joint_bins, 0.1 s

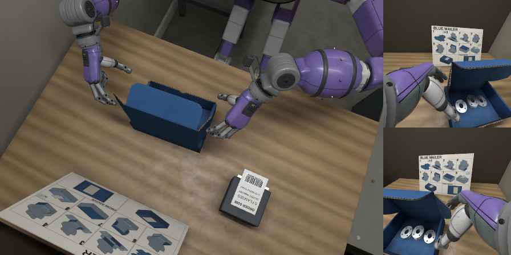R joints 76 52 -16 89 79 -80 31, 587 -289 985, -6 59 -81, 99 -4 -10, 90, tips 15 -6 124, 24 99 125, 6 100 125, -10 40 66. L joints 119 42 -84 111 63 -57 96, 562 3 987, -2 -60 -80, -99 -10 10, 90, tips 15 6 125, 21 -99 125, 4 -99 125, -12 -99 122. Torso joints 366. Base. Camera 850 54 1792, -27 -12 -96, -38 92 -1

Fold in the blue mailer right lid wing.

127 129 128 130 128 128 129 239 128 128 128 128 128 128 128 128 128 128 128 128 128 127 128 128 127 128 129 238 128 128 128 128 128 128 128 128 128 128 128 128 128 128 128 128
